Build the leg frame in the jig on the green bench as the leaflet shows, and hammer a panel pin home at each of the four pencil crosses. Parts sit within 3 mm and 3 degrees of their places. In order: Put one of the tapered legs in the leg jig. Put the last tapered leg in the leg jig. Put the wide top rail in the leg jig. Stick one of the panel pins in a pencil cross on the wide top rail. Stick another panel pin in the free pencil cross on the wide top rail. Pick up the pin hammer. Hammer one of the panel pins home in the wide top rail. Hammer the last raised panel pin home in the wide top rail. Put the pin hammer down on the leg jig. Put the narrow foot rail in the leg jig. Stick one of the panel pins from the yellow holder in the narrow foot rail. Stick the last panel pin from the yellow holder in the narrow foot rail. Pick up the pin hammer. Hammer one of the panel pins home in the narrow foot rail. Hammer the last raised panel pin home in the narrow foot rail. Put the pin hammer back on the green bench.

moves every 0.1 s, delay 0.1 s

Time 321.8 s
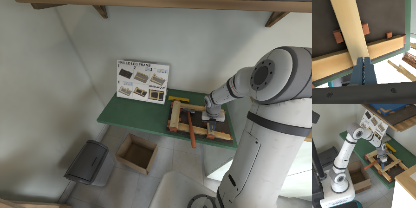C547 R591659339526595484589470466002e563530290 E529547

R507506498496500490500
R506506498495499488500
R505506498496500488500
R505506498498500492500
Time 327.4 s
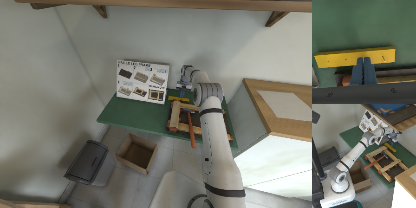C547 R555665419499600495598500478002e554579332 E529547

R500502500
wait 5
R500500500
R500498500
R500498499
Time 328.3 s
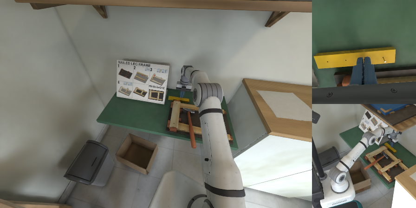C547 R555665419499600495598500478002e554579332 E529547

hold
R499500498
R499501499
R500502500
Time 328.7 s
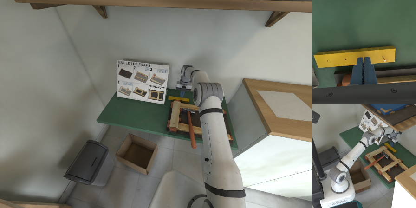C547 R555665418499600495598500478002e554578332 E529547

R500502500
hold
hold
hold
R500500500
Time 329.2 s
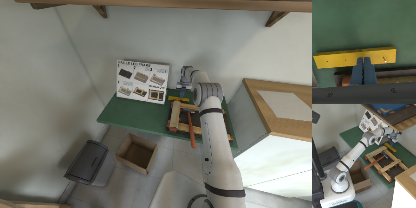C547 R555666419499600495598500478002e554579332 E529547

hold
hold
R500501500
R500502499
R500502499
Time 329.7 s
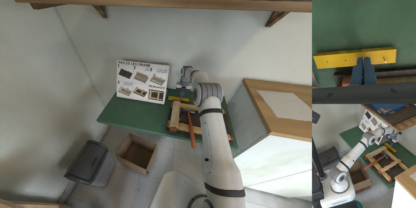C547 R555666419499600495598500478002e554579332 E529547

R500502499
R500502500
R500502500
R500501500
